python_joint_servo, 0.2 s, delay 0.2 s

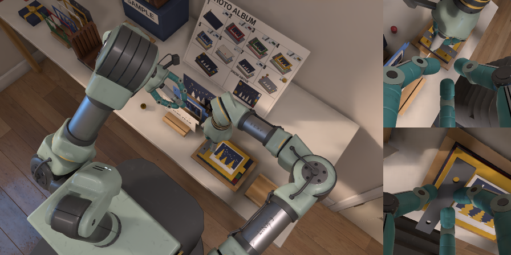R joints 100 13 -102 102 -107 90 -30, 439 15 868, -4 5 -100, -1 -100 -5, 19, tips 0 -21 147, 14 8 145, -13 9 144. L joints 146 -16 143 127 44 104 140, 408 140 1035, 17 -73 -67, -38 -67 63, 19, tips 0 18 147, 15 -9 147, -15 -9 147. Torso joints 278. Base. Camera 84 -161 1802, 33 26 -91, 65 -76 2
right.servo_j([1.738, 0.224, -1.780, 1.772, -1.872, 1.575, -0.515])
right.gripper.move(0.019)
right.move_thumb(0.000, -0.021, 0.147)
right.move_index(0.014, 0.008, 0.145)
right.move_middle(-0.013, 0.009, 0.144)
left.servo_j([2.542, -0.286, 2.493, 2.221, 0.768, 1.809, 2.439])
left.gripper.move(0.019)
left.move_thumb(0.000, 0.018, 0.147)
left.move_index(0.015, -0.009, 0.147)
left.move_middle(-0.015, -0.009, 0.147)
torso.move(0.278)
base.move(0.000, 0.000, 0.000)

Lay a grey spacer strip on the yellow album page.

right.servo_j([1.734, 0.219, -1.779, 1.770, -1.876, 1.570, -0.510])
right.gripper.move(0.004)
right.move_thumb(0.000, -0.007, 0.141)
right.move_index(0.014, 0.000, 0.143)
right.move_middle(-0.015, 0.001, 0.143)
left.gripper.move(0.020)
left.move_index(0.016, -0.009, 0.147)
left.move_middle(-0.016, -0.009, 0.147)
